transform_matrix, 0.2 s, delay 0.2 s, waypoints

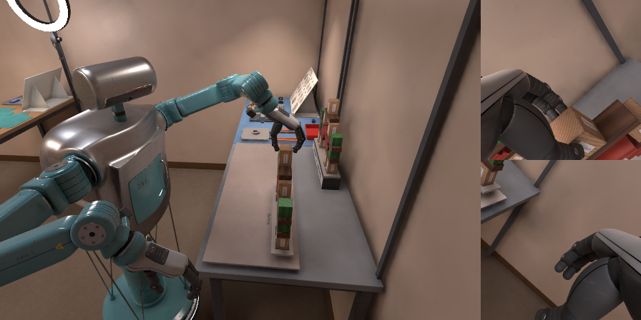R 454 -370 203, 1 0 -100, 98 21 1, 53, tips 15 13 124, 21 81 125, 4 81 125. L 614 112 310, 0 0 -100, -99 -15 0, 42, tips 15 -19 124, 21 -76 125, 4 -76 125. Base. Camera 698 -674 729, -25 82 -51, 96 28 -3
right matrix: -0.205 0.979 0.007 0.454 0.979 0.205 0.001 -0.370 0.000 0.007 -1.000 0.203; gripper: 0.053; thumb: 0.015 0.013 0.124; index: 0.021 0.081 0.125; middle: 0.004 0.081 0.125
left matrix: 0.151 -0.988 0.003 0.614 -0.988 -0.151 0.003 0.112 -0.002 -0.004 -1.000 0.310; gripper: 0.042; thumb: 0.015 -0.019 0.124; index: 0.021 -0.076 0.125; middle: 0.004 -0.076 0.125
base: 0.000 0.000 0.000

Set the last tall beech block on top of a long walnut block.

right matrix: -0.196 0.981 0.006 0.454 0.981 0.196 0.001 -0.370 0.000 0.006 -1.000 0.203; index: 0.021 0.080 0.125; middle: 0.005 0.080 0.125
left matrix: 0.151 -0.988 0.004 0.593 -0.988 -0.151 0.003 0.148 -0.002 -0.004 -1.000 0.340; gripper: 0.054; thumb: 0.015 -0.012 0.124; index: 0.021 -0.081 0.125; middle: 0.004 -0.082 0.125
